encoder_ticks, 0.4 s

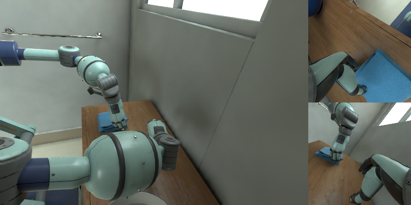R joints 100 41 -123 57 -1 59 84, 668 -237 107, 12 41 -90, 23 87 43, 70, tips 15 4 124, 21 89 125, 4 89 125, -12 90 122. L joints 88 7 -91 76 -105 79 150, 587 -18 47, 31 54 -78, 0 82 57, 36, tips 15 -21 125, 21 -72 126, 4 -72 125, -13 -73 122. Torso joints 308. Camera 473 -627 548, 37 76 -53, 92 -37 11
3188,2517,647,2694,2040,2723,3002,70,15,4,124,21,89,125,4,89,125,-12,90,122,3045,2131,1007,2917,852,2950,3754,36,15,-21,125,21,-72,126,4,-72,125,-13,-73,122,308

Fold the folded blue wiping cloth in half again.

3188,2517,647,2694,2040,2723,3002,71,15,4,124,21,89,125,4,89,125,-12,90,122,3047,2112,1009,2899,853,2952,3755,36,15,-21,125,21,-73,125,4,-72,125,-12,-73,122,308
